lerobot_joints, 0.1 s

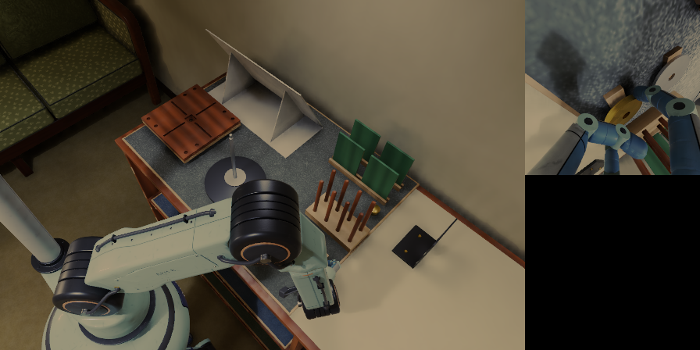R joints 44 49 115 82 38 -157, 425 -221 841, 47 34 -81, 66 48 58, 53, tips 0 28 103, 34 18 148, -33 17 148. Torso joints 322. Base. Camera 52 -391 1876, 39 40 -83, 72 -69 0
{"j1.pos": 43.7, "j2.pos": 48.8, "j3.pos": 114.7, "j4.pos": 82.4, "j5.pos": 37.8, "j6.pos": -157.4, "grip.pos": 37, "thumb_x.pos": 0.0, "thumb_y.pos": 27.9, "thumb_z.pos": 102.5, "index_x.pos": 34.0, "index_y.pos": 17.7, "index_z.pos": 148.4, "middle_x.pos": -33.1, "middle_y.pos": 17.1, "middle_z.pos": 148.3, "t1.pos": 321.5, "forward.pos": 0.0, "left.pos": 0.0, "turn_left.pos": 0.0}

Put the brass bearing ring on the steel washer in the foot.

{"j1.pos": 42.4, "j2.pos": 44.9, "j3.pos": 116.3, "j4.pos": 79.3, "j5.pos": 38.1, "j6.pos": -153.8, "grip.pos": 26, "thumb_x.pos": 0.0, "thumb_y.pos": 27.8, "thumb_z.pos": 101.8, "index_x.pos": 26.9, "index_y.pos": 16.1, "index_z.pos": 147.2, "middle_x.pos": -26.4, "middle_y.pos": 15.5, "middle_z.pos": 147.0, "t1.pos": 321.6, "forward.pos": -0.1, "left.pos": 0.0, "turn_left.pos": 0.0}
